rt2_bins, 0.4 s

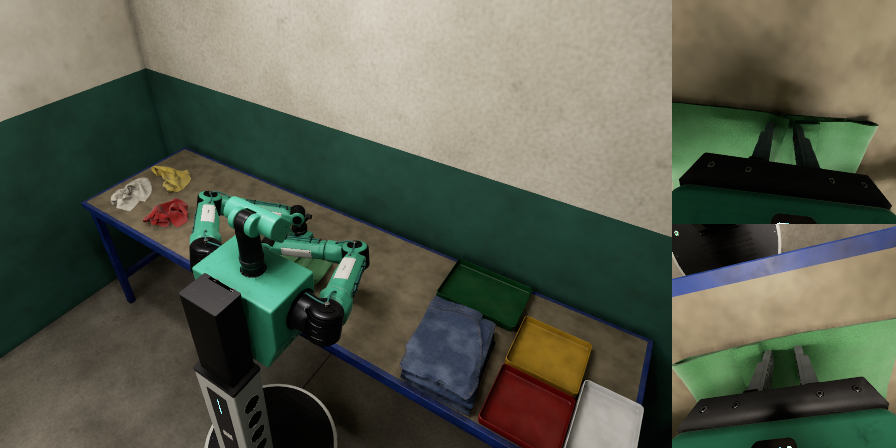R 366 234 22, 0 0 -100, 1 100 0, 31. L 579 233 24, -1 -13 -99, -1 -99 13, 28. Base. Camera -639 -777 1470, 64 44 -63, 56 -83 0

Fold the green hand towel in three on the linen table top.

0 128 128 124 128 128 128 184 128 128 124 128 128 128 189 128 128 128
